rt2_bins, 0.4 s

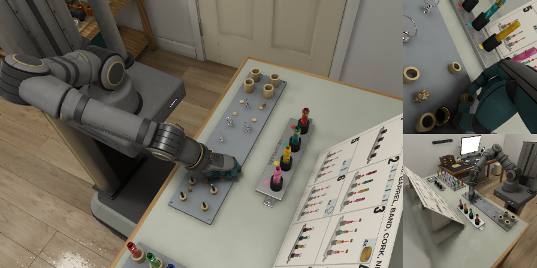R 470 -68 857, 0 0 -100, 83 55 0, 7, tips 15 24 90, 15 51 91, 5 37 60. Base. Camera 731 -416 1636, -39 45 -80, 84 53 -12

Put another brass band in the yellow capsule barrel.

0 128 128 136 128 128 128 255 128 128 128 128 128 128 128 128 126 128 128 128
